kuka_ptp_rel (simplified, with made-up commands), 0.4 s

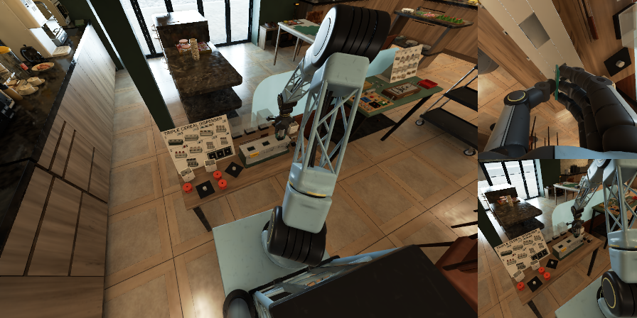R joints 33 37 9 107 -22 30 22, 660 -312 185, 8 -14 -99, 87 -48 14, 0, tips 0 -13 175, 30 10 178, 0 10 178, -30 9 178. Torso joints 555. Base. Camera 11 182 938, 57 -18 -80, -30 -96 0

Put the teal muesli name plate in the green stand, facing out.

PTP_REL {A1 7.14, A2 -0.47, A3 5.31, A4 3.37, A5 -4.53, A6 -4.87, A7 -15.24}
